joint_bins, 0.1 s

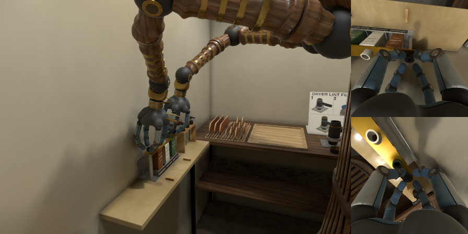R joints 33 98 -115 105 -104 59 -23, 714 -123 161, 24 1 -97, 18 -98 4, 34, tips 0 -27 179, 26 0 179, 0 26 179, -27 1 179. L joints 29 106 -125 105 -98 49 -141, 711 128 161, 23 0 -97, -75 64 -18, 34, tips 0 28 179, 26 0 179, 0 -26 178, -26 0 179. Torso joints 453. Base. Camera 201 961 552, 40 -88 -27, -91 -41 -4

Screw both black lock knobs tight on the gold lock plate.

126 131 125 128 131 125 92 44 128 128 128 128 128 128 128 127 128 129 128 128 129 126 130 128 126 131 166 44 128 127 128 127 127 127 128 128 128 128 128 128 128 128 128 128
